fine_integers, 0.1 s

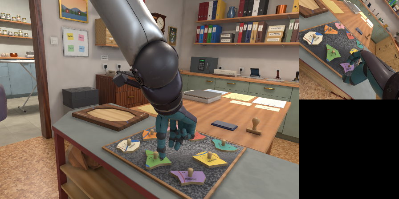R 359 -387 109, 0 1 -100, 100 0 0, 45, tips 15 17 125, 23 78 125, 6 76 125, -10 40 66, -21 39 60. Camera -14 -565 330, 82 53 -24, 55 -83 5
35936,-38741,10929,-22142,-22173,-32,4471,1528,1711,12453,2342,7800,12536,594,7563,12539,-995,3997,6631,-2145,3913,5961

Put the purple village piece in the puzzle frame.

39815,-42007,9182,-22216,-22208,4,3725,1530,2147,12401,2341,7374,12536,594,7294,12490,-1001,4007,6596,-2110,3915,5947
